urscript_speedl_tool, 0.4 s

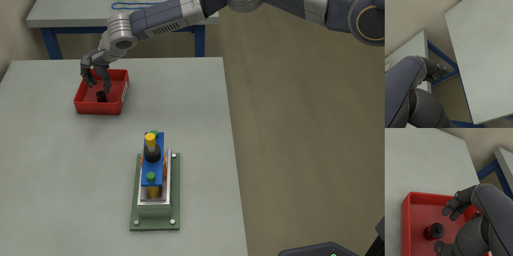R -273 692 854, 0 100 0, -82 0 58, 40, tips 15 19 124, 24 74 126, 7 74 125, -10 41 64, -22 40 59. L 114 484 78, 0 100 0, 98 0 18, 96, tips 15 12 123, 21 -106 124, 4 -106 125, -13 -107 122, -28 -104 102. Base. Camera 760, -1 71 70, 100 1 0

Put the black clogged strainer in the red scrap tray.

speedl(in_tool([-0.033, -0.103, -0.190, 0.00, -0.02, -0.28]), a=5) # right
rq_move(38) # right
set_thumb([0.000, -0.059, 0.000]) # right
set_index([0.000, 0.063, 0.000]) # right
set_middle([0.000, 0.064, 0.000]) # right
set_ring([0.000, -0.002, 0.002]) # right
set_little([0.000, 0.000, 0.000]) # right
speedl(in_tool([0.000, 0.000, 0.000, 0.00, 0.00, 0.00]), a=5) # left
rq_move(0) # left
set_thumb([0.000, 0.000, 0.000]) # left
set_index([0.000, 0.000, 0.000]) # left
set_middle([0.000, 0.000, 0.000]) # left
set_ring([0.000, 0.000, 0.000]) # left
set_little([0.000, 0.000, 0.000]) # left
set_base([0.000, 0.000, 0.000])
